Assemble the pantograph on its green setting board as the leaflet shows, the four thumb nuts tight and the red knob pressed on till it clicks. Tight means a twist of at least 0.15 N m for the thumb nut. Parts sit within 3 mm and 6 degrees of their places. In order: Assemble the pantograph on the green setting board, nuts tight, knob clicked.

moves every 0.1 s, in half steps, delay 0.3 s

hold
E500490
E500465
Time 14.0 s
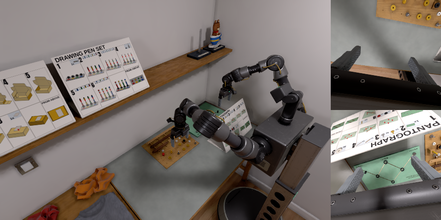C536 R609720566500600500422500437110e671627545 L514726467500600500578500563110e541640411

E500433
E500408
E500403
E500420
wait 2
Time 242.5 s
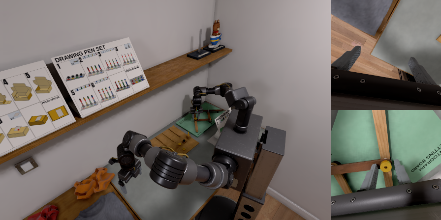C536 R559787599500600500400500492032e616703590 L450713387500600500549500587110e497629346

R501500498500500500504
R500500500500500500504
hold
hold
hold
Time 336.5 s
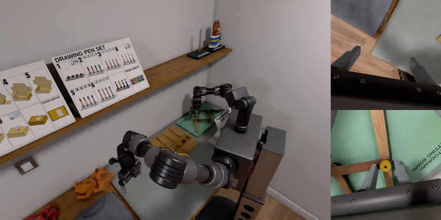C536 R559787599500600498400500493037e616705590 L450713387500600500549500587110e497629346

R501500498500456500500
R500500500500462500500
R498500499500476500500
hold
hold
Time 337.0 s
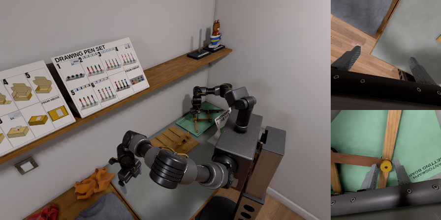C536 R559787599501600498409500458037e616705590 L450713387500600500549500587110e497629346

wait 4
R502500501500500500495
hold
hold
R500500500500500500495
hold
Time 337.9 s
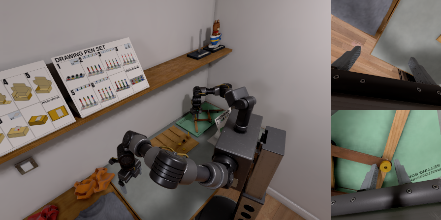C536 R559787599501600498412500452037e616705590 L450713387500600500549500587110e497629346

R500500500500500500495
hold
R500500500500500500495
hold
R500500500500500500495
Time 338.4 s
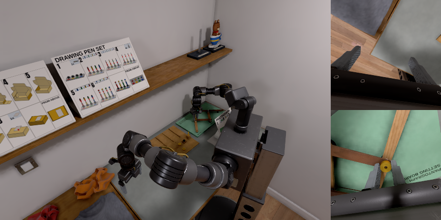C536 R559787599501600498412500452024e616705590 L450713387500600500549500587110e497629346

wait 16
R500500500500510500500
R501500498500530500500
R501500498500550500500
R500500500500552500500
R500500500500532500504
R500500500500512500500
hold
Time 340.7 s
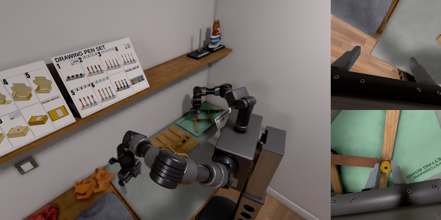C536 R559787598500600498403500477023e616706590 L450713387500600500549500587110e497629346

hold
R501500498500500500504
hold
hold
R500500500500500500515
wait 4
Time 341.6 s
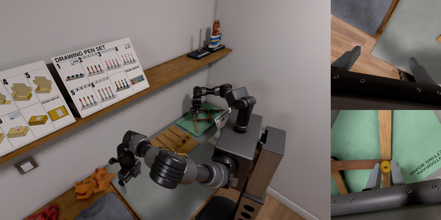C536 R559787599500600498402500482034e616706590 L450713387500600500549500587110e497629346

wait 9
R500498500502486501497e499488502
R500496500502470501497
R498496499502456501500e496472503
R499498497500448500500e492468503
R500500500500428500500e489458504
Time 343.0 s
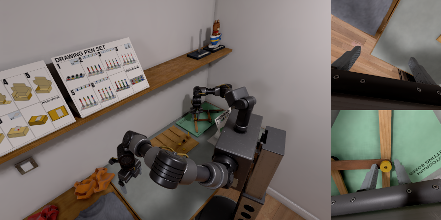C536 R559787599500600499403500476035e616704590 L450713387500600500549500587110e497629346

R500500500500406500500
R502500501500394500500e495478502
R500498500500392500503
R502500501500394500500
R500500500500392500497
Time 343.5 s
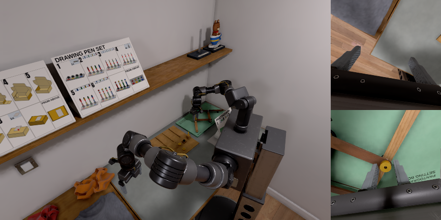C536 R559787598500600499433500426035e614697591 L450713387500600500549500587110e497629346

R500500500500392500500
R500500500500392500496e496488503
R500500500500392500500
R500498500500392500500
R500498500500390500500
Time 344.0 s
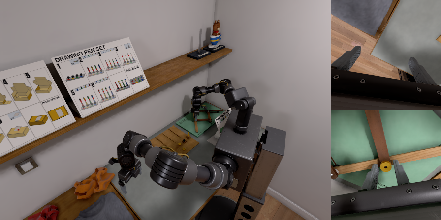C536 R559787599501600500517500402033e614695591 L450713387500600500549500587110e497629346

R500500500500392500500e499488502
R500500500500392500500
R500500500500392500500
R500500500500392500500
R500500500499392502500
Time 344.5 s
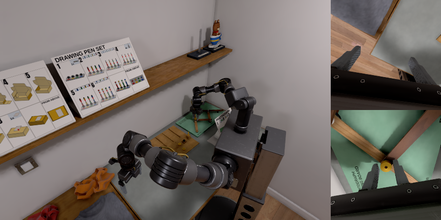C536 R559787599501600500588500453033e613692591 L450713387500600500549500587110e497629346

R500498500499390502500
R503500499500392500500
R500500500502392501500
R498500499500396500500
R500498500500412500500e498488499
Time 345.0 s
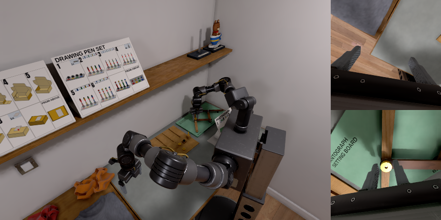C536 R559787599500600500591500542033e613691591 L450713387500600500549500587110e497629346

R500498500500434500500
R500500500500464500500
R500500500500486500500
hold
R500500500500500500497
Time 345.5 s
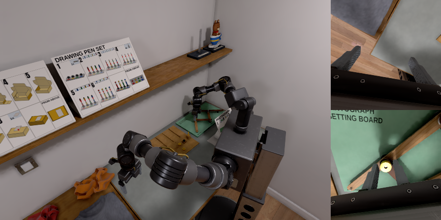C536 R559787599500600500540500592033e613689590 L450713387500600500549500587110e497629346

R500500500500500500497
hold
R501500498500500500497
hold
R500498500500500500497
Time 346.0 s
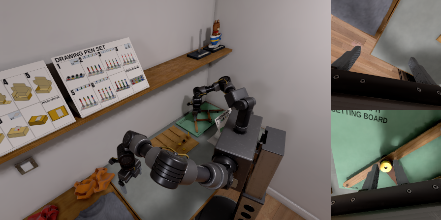C536 R559787599500600500537500593030e613689590 L450713387500600500549500587110e497629346

hold
R500498500500500500497
hold
R500500500500500500497
R500500500500500500497
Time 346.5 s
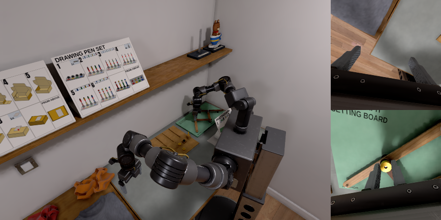C536 R559787599500600500537500593024e613689590 L450713387500600500549500587110e497629346

R500500500500500500497
R500500500500500500497
R500500500500500500497
R500500500500500500497
R500500500500500500497
R500500500500510500497
R500500500500526500497
R500500500500548500500
R500500500500568500500
R500500500500582500497
R500500500500588500497
R500500500500490500500
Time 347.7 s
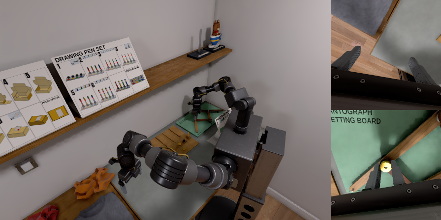C536 R559787599500600500562500579023e613691590 L450713387500600500549500587110e497629346

hold
hold
hold
R500500500500500500497
R500500500500500500490
